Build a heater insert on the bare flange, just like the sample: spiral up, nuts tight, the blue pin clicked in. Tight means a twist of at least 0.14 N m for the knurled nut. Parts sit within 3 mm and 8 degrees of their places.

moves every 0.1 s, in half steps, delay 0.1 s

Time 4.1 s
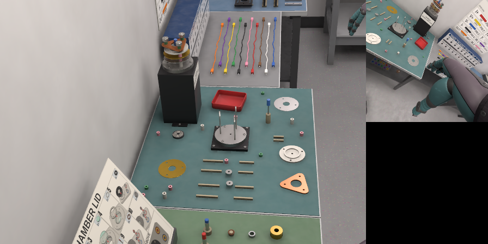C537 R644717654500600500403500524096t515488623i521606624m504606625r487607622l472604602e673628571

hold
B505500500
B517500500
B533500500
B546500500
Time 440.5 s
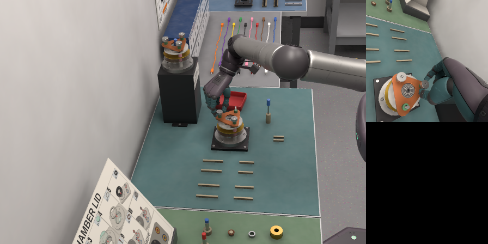C537 R511764619500600500421500439013t515527624i516566625m507545569r490542562l479540556e560686562

Rt486506500i512494500
Rt492508500i507493499
Rt500509500i500492499
Rt507510499i496490498
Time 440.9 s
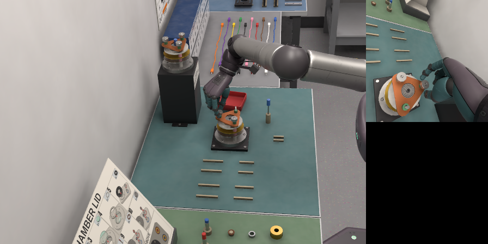C537 R511764619500600500421500439003t501533624i529559625m507544570r490542562l479540556e560686562

Rt509510499i495490498
Rt509506500i496493498
Rt509505499i495493497
Rt509505499i495494497
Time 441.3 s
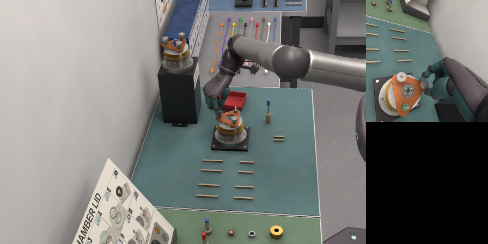C537 R511764619500600499421499439000t504536625i527557626m507544570r490542562l479540556e560686562

Rt510506498i495493497
Rt510507498i495493497
Rt510508497i494492497
Rt510509497
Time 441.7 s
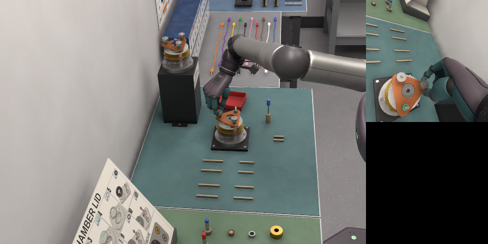C537 R511764619500600500421499439004t509533625i521560626m507544570r490542562l479540556e560686562

Ri497490497
Rt507510497i499490497
Rt503498500i498502500
Rt502495500i499504500
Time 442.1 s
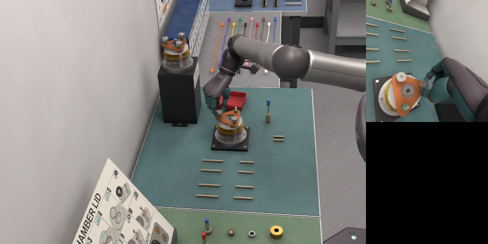C537 R511764619500600500421499439006t516531625i515562626m507544570r490542562l479540556e560686562

Rt500495500
Rt495497499i505502499
Rt489502500i511499500
Rt485506500i513495500
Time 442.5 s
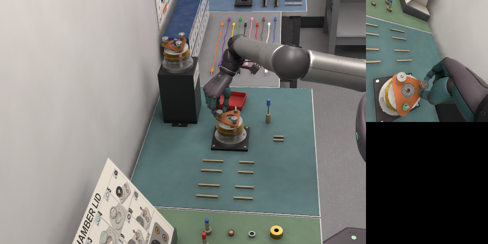C537 R511764619500600500421500439013t514527624i518565626m507544570r490542562l479540556e560686562

Rt489508500i509493500
Rt497508500i503492499
Rt505510499i497491498
Rt508510499i494490497
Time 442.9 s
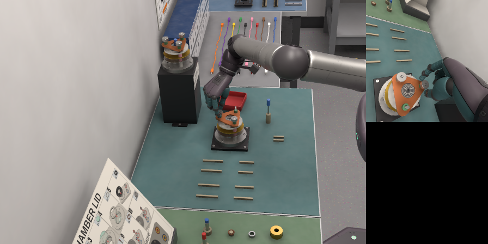C537 R511764619500600500421500439001t502535625i529558625m507544570r490542562l479540556e560686562

Rt508506499i495493498
Rt508505499
Rt509505499i496493498
Rt510506498i496493497
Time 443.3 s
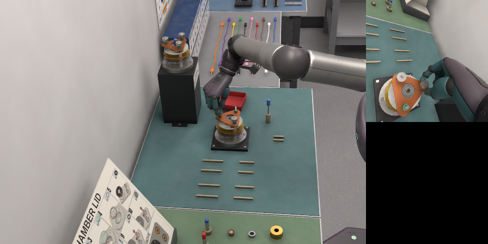C537 R511764619500600500421500439000t505535624i526558626m507544570r490542562l479540556e560686562

Rt510506498i494493497
Rt510507497i494493496
Rt511508498i495492497
Rt510510497i497491497
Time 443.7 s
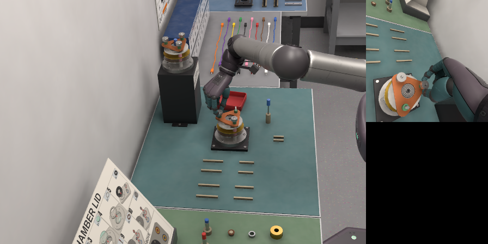C537 R511764619500600499421499439006t510532624i519561626m507544570r490542562l479540556e560686562

hold
Rt504500500i498500500
Rt502496500i498503500
Rt502496500i499504500
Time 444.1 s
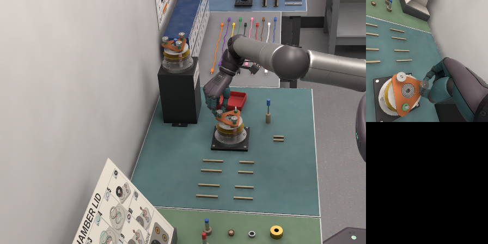C537 R511764619500600500421499439008t516530625i516563626m507544570r490542562l479540556e560686562

Rt497497499i502503499
Rt491500500i508500500
Rt486504500i513496500
Rt487506500i512494500
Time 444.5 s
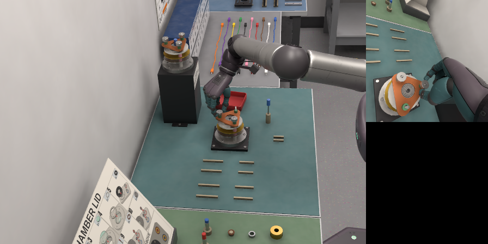C537 R511764619500600500421500439012t511527625i520566626m507544570r490542562l479540556e560686562

Rt494508500i506493499
Rt502509499i499491498
Rt507511499i495489498
Rt509507499i495492498
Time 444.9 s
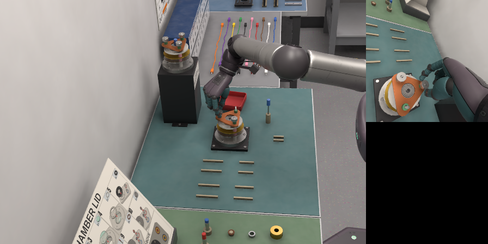C537 R511764619500600500421500439000t503536624i528557625m507544570r490542562l479540556e560686562

Ri495493498
Rt508506499i495493497
Rt509506499i495493497
Rt510506498i495493497
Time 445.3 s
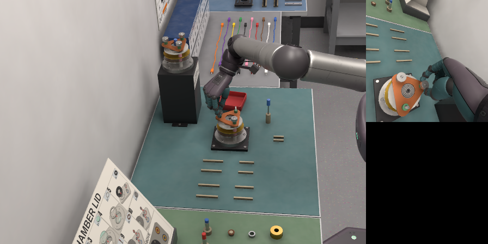C537 R511764619500600499421499439001t505535625i525558626m507544570r490542562l479540556e560686562

Rt511507498i495493497
Rt511508497i494492496
Rt510509497i495491497
Rt509510497
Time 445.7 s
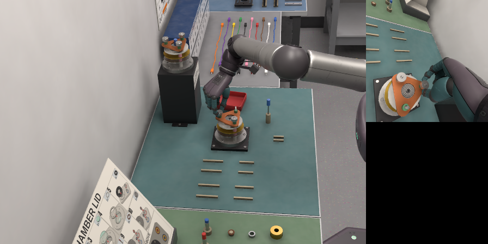C537 R511764619500600499421500439006t511531625i518562626m507544570r490542562l479540556e560686562

Rt505500500i498500500
Rt503498500i499502500
Rt503496500i500504500
Rt500497499i501503499
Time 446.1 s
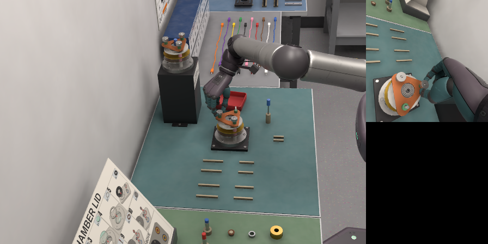C537 R511764619500600500421500439010t516529625i515564626m507544570r490542562l479540556e560686562

Rt494499499i506501499
R502500501t487503500i511497500
Rt486506500i513494500
Rt490507500i508493500
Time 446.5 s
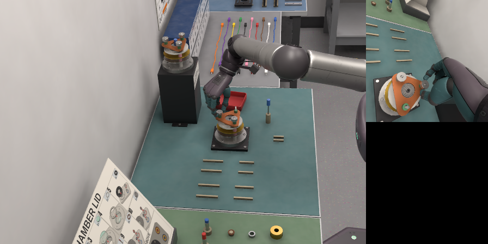C537 R511764619500600500421500439011t508528624i524565626m507544570r490542562l479540556e560686562

Rt499508500i502492499
Rt506510499i496490498
Rt508510499i494490497
Rt509506500i495493498
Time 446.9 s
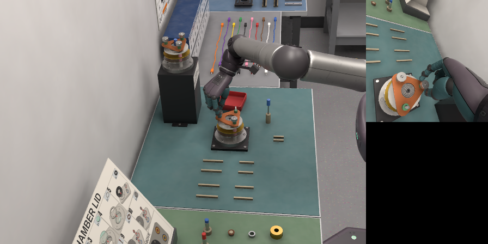C537 R511764619500600500421500439000t503536624i528557625m507544570r490542562l479540556e560686562

Rt509506499
Ri495493497
Rt510506498i495493497
Rt511506498i494493497
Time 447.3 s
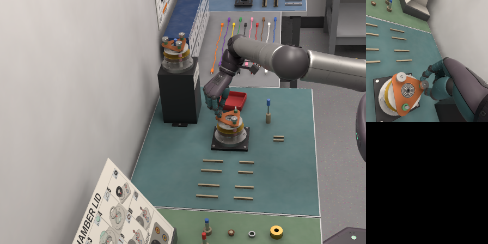C537 R511764619500600499421500439002t505535625i525559626m507544570r490542562l479540556e560686562

Rt511507498i494492497
Rt511509497
Rt510510497i497490497
hold
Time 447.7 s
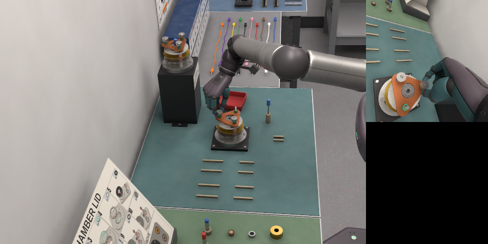C537 R511764619500600499421499439007t512531625i518562626m507544570r490542562l479540556e560686562

Rt503499500i498501500
Rt502496500i499503500
Rt501495499i499504499
Rt496497499i503502499
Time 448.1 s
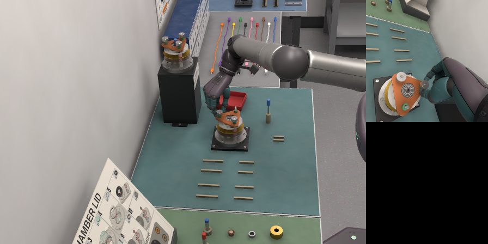C537 R511764619500600499421499439010t516529625i515564626m507544570r490542562l479540556e560686562

Rt490500500i509499500
Rt486505500i513495500
Rt488507500i512494500
Rt495508500i504493499
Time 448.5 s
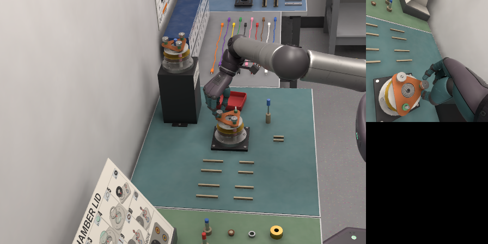C537 R511764619500600500421500439009t505529624i526563626m507544570r490542562l479540556e560686562

Rt503510500i498491499
Rt508511499i494489497
Rt509506500i495492498
hold
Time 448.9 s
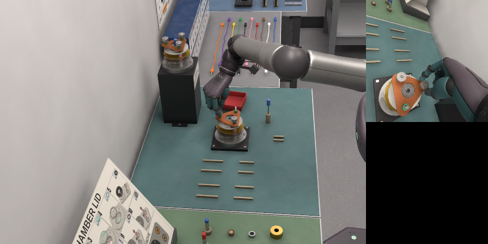C537 R511764619500600500421500439000t503537624i527557625m507544570r490542562l479540556e560686562

Rt509505499i496494497
Rt509506498i495493497
Rt510506498i495493497
Rt510507498i494493497
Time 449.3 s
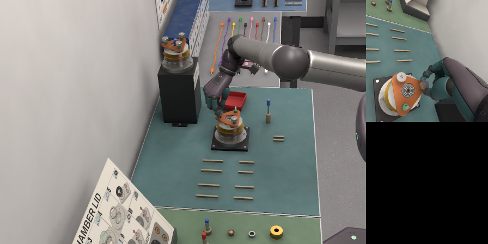C537 R511764619500600499421500439002t507534625i524559626m507544570r490542562l479540556e560686562

Rt510508497i495492497
Rt509509497i495491497
Rt508510497
Rt504500500i498500500
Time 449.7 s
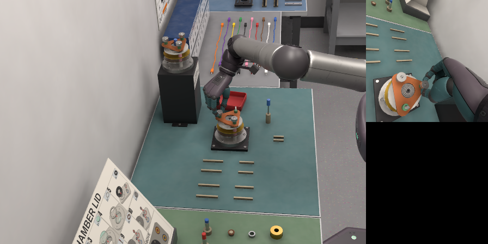C537 R511764619500600500421500439006t514531625i516561626m507544570r490542562l479540556e560686562

Rt503497500i500503500
Rt502495500i500504500
Rt498496499i501503499
Rt492499500i507501500
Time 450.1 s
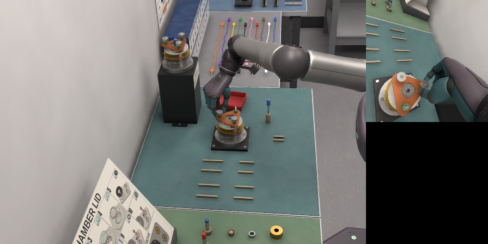C537 R511764619500600500421500439011t517528625i515565626m507544570r490542562l479540556e560686562

Rt487503500i512497500
Rt486507500i513494500
Rt492508499i507493499
Rt500509499i500492498
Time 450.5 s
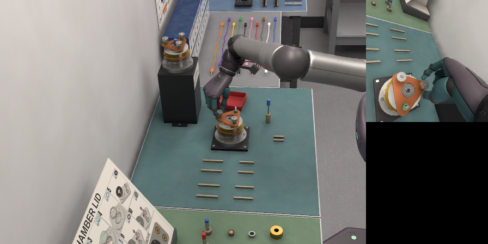C537 R511764619500600500421500439007t503531625i529562626m507544570r490542562l479540556e560686562

Rt507510499i495490498
Rt508510499i494490498
Rt508506500i495493498
Rt508505499
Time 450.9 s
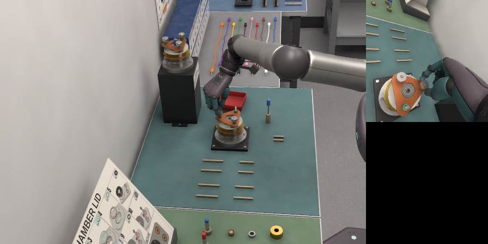C537 R511764619500600499421500439000t504536624i526557626m507544570r490542562l479540556e560686562

Rt509505499i496494497
Rt510506498i495494497
Rt511507498i495493497
Rt511508498i495492497
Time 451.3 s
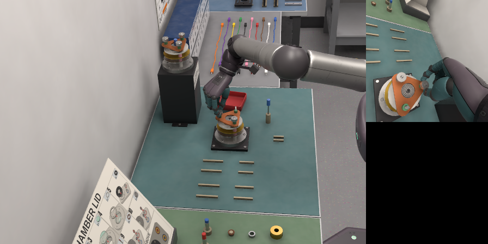C537 R511764619500600499421500439003t507533624i523560626m507544570r490542562l479540556e560686562

Rt510509497i495491497
Rt509510497
Rt508511497
Rt504499500i499502500
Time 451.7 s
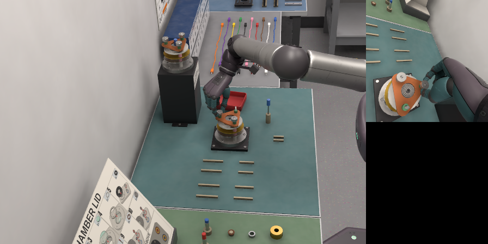C537 R511764619500600500421500439007t514531625i516562626m507544570r490542562l479540556e560686562

Rt502496500i499504500
hold
Rt495498500i505502500
Rt489501500i511499500
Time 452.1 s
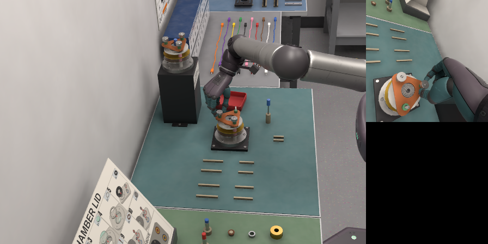C537 R511764619500600500421500439012t516527625i515565626m507544570r490542562l479540556e560686562

Rt485505500i513495500
Rt489507499i510493499
Rt497508499i503492499
Rt505510499i497491498
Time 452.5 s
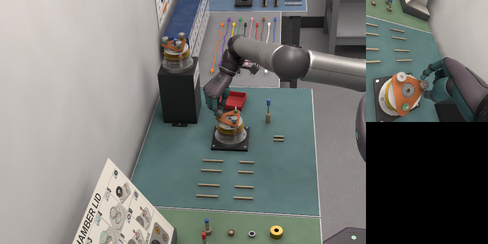C537 R511764619500600500421500439004t501532625i529560625m507544570r490542562l479540556e560686562

Rt508510499i494490498
Rt509506500i495492498
hold
Rt509506499i496493497
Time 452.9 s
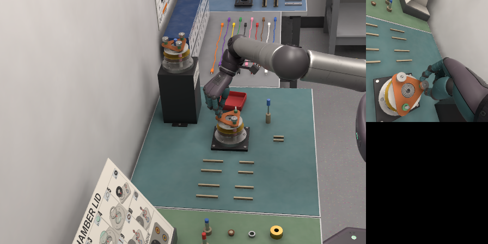C537 R511764619500600500421500439000t505535625i527557626m507544570r490542562l479540556e560686562

Rt509506498i495493497
Rt510506498i494493497
Rt511507497i494493496
Rt511508497i494492496
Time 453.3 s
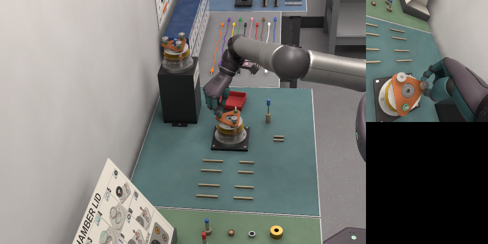C537 R511764619500600499421499439004t507533625i522560626m507544570r490542562l479540556e560686562

Rt510510497i496491497
Rt508511497
Rt504500500i498500500
Rt503497500i499503500
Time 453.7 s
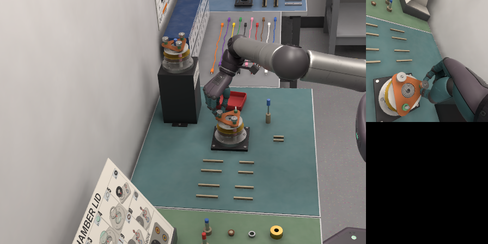C537 R511764619500600500421500439007t515531625i516562626m507544570r490542562l479540556e560686562

Rt502496500i499504500
Rt497497500i502503500
Rt490500500i508500500
Rt486504500i513496500
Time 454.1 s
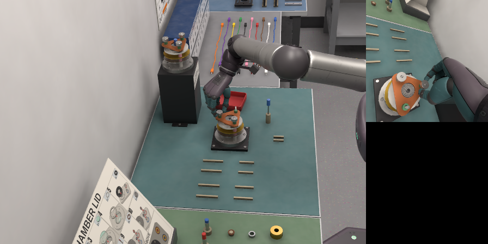C537 R511764619500600500421500439013t515527625i516566626m507544570r490542562l479540556e560686562

Rt487506500i512494500
Rt494507500i506493499
Rt502509499i499491498
Rt507511499i494489497
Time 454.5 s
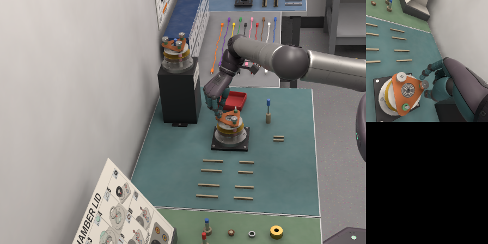C537 R511764619500600500421500439003t502533625i529559626m507544570r490542562l479540556e560686562

Rt509507499
hold
Rt508506499i496493498
Rt509506498i495493497
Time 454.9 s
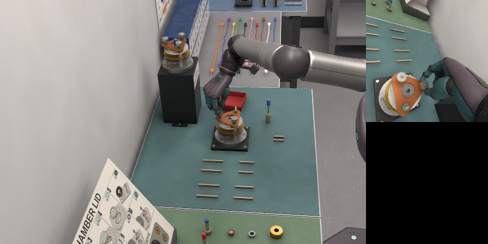C537 R511764619500600500421500439000t504535625i526557626m507544570r490542562l479540556e560686562

Rt510506498i495493497
Rt511507498i495493497
Rt511508498i495492497
Rt511509497i495491497
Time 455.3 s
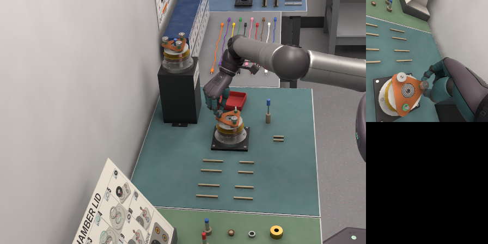C537 R511764619500600499421499439005t509532625i521560626m507544570r490542562l479540556e560686562

hold
Rt505500500i497500500
Rt503498500i499502500
Rt502496500i499504500
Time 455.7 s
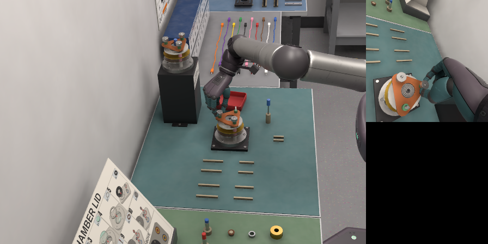C537 R511764619500600500421499439008t516530625i515563626m507544570r490542562l479540556e560686562

Rt499497499i500503499
Rt493498499i506501499
Rt487502500i511498500
Rt485506500i513495500
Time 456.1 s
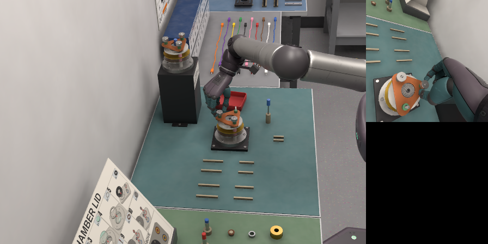C537 R511764619500600500421500439013t513527624i519565625m507544570r490542562l479540556e560686562

Rt491508500i509493500
Rt499509500i502492499
Rt506510499i496490498
Rt508510499i494490497
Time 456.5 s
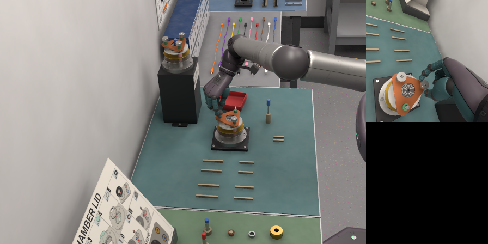C537 R511764619500600500421500439000t502535624i529558625m507544570r490542562l479540556e560686562

Rt509506500i495493498
Rt508506499
Rt509506498i495493497
Rt510506498i495493497
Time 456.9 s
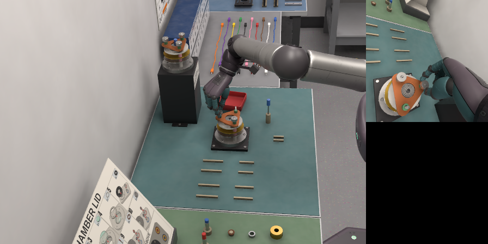C537 R511764619500600500421500439001t505535625i526558626m507544570r490542562l479540556e560686562

Rt510506498i494493497
Rt511508498i495492497
Rt511509498i495491497
Rt510510497
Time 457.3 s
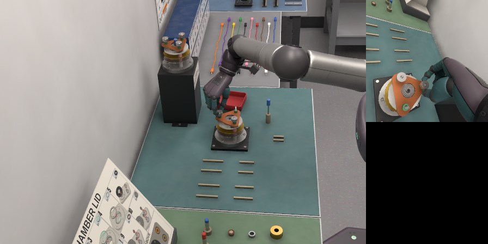C537 R511764619500600499421499439006t510531625i520561626m507544570r490542562l479540556e560686562

Ri498490497
R504500501t504500499i498501499
Rt504497499i499504499
Rt502496500
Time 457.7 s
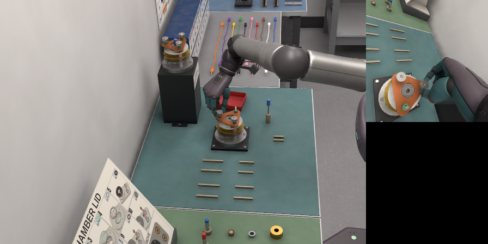C537 R511765619500600500421500439009t515530625i515563626m507544570r490542562l479540556e560686562

Rt497497500i504502500
Rt489500500i509499500
Rt486505500i513495500
Rt487507500i511494500
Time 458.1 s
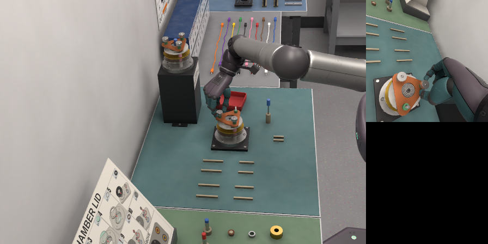C537 R511765619500600500421500439012t510527624i522565626m507544570r490542562l479540556e560686562

Rt495508500i504493500
Rt503510499i498491498
Rt508511499i494489498
Rt509507500i495492498
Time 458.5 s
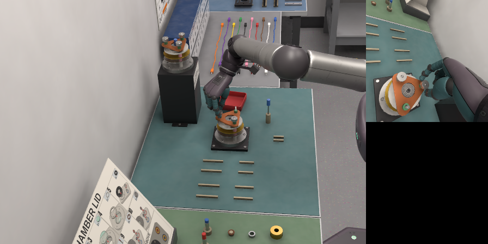C537 R511765619500600500421500439000t503536624i528558625m507544570r490542562l479540556e560686562

hold
Rt510506499i496493497
Rt510506498i495493497
Rt510506497i494493496
